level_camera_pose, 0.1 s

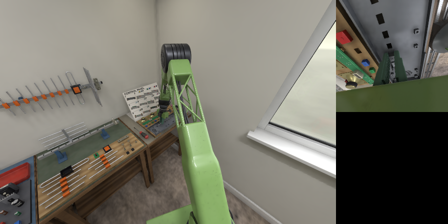R -63 694 819, -12 98 -12, 72 0 -70, 13. Base. Camera 701, 0 56 83, 100 0 0
R484674455488598488572500430013 B500500500

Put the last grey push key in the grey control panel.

R485674455488598487572500430008
